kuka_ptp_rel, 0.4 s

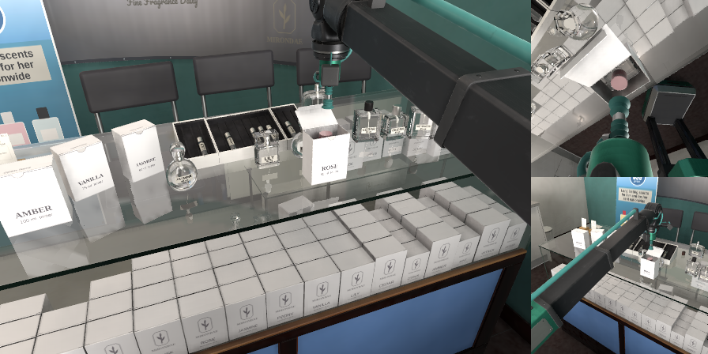R joints -43 103 236 231 0 -103 25, 721 636 1073, 0 0 -100, 32 -95 0, 40. Torso joints 555. Camera 42 431 1325, 77 40 -50, 44 -90 -4

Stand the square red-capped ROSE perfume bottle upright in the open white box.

PTP_REL {A1 -0.03, A2 2.62, A3 5.7, A4 5.8, A5 0.00, A6 -2.62, A7 0.03}
